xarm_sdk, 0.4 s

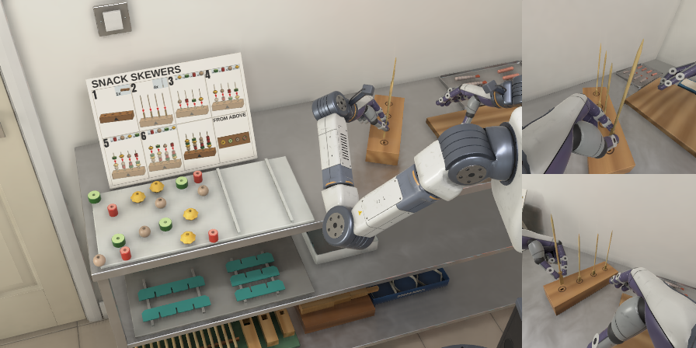R 467 117 153, -1 48 -88, 95 28 14, 96, tips 15 -12 123, 21 106 124, 4 106 125, -13 107 122, -28 104 102. L 491 288 112, -11 -70 -71, -98 18 -2, 0, tips 15 -37 124, 16 -58 126, 7 -45 62, -10 -42 56, -22 -42 51. Base. Camera -885 645 1261, 72 -1 -69, -2 -100 -1
right.set_servo_cartesian([467.3, 116.7, 152.9, 171.0, -27.5, 110.6])
right.set_gripper_position(850)
right.move_thumb(15.0, -12.0, 123.1)
right.move_index(21.1, 105.7, 124.2)
right.move_middle(4.0, 106.2, 125.3)
right.move_ring(-12.5, 106.7, 121.6)
right.move_little(-28.1, 104.4, 102.2)
left.set_servo_cartesian([491.0, 287.8, 111.7, -178.2, -44.8, -101.9])
left.set_gripper_position(0)
left.move_thumb(15.5, -37.4, 124.4)
left.move_index(16.4, -57.5, 125.8)
left.move_middle(6.5, -44.8, 62.5)
left.move_ring(-10.3, -42.1, 56.2)
left.move_little(-21.7, -41.6, 50.6)
base.move(0.0, 0.0, 0.0)

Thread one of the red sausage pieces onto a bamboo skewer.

right.set_servo_cartesian([467.3, 116.7, 152.8, 171.0, -27.5, 110.6])
left.set_servo_cartesian([490.1, 286.2, 104.3, -177.8, -45.0, -102.3])
left.set_gripper_position(5)
left.move_thumb(16.7, -46.5, 121.6)
left.move_index(17.8, -48.0, 122.6)
left.move_middle(6.5, -44.3, 63.1)
left.move_ring(-10.5, -42.4, 56.1)
left.move_little(-21.3, -41.6, 50.5)
base.move(-0.1, 0.2, 0.0)
